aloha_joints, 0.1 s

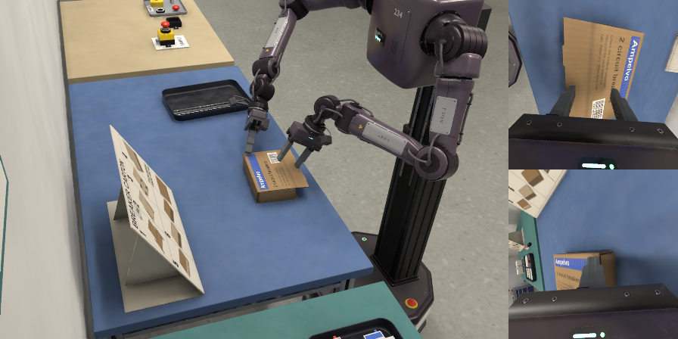R joints 54 55 -94 98 -12 -2 -50, 509 -103 59, 42 63 -65, -7 -70 -71, 0. L joints 14 25 -65 112 18 -80 -46, 414 8 72, 49 -5 -87, 86 -10 50, 58. Torso joints 854. Base. Camera 999 1229 1029, -29 -75 -59, -94 33 4
[0.241, 0.442, -1.133, 1.957, 0.308, -1.388, -0.797, 0.53, 0.934, 0.962, -1.634, 1.704, -0.215, -0.033, -0.874, 0.00, 0.854, 0.000, 0.000, 0.000]

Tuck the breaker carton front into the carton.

[0.232, 0.437, -1.131, 1.929, 0.304, -1.359, -0.795, 0.52, 0.933, 0.952, -1.640, 1.691, -0.225, -0.034, -0.875, 0.00, 0.854, 0.000, 0.000, 0.000]
